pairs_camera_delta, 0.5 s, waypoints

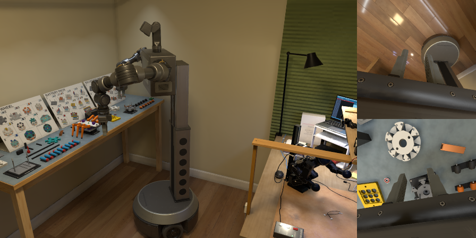R -526 -206 2643, -16 88 44, 52 -31 80, 42. L -437 80 1724, 0 93 36, -9 -36 93, 34. Base. Camera 900, 0 -93 -36

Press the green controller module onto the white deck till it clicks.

R: position x=+89 y=-45 z=+121 rotation rx=+2.2 ry=+32.0 rz=+14.5 | L: position x=+0 y=+1 z=+0 rotation rx=+0.1 ry=+0.0 rz=+0.0 | base forward=+0 left=+0 turn_left=+0.0
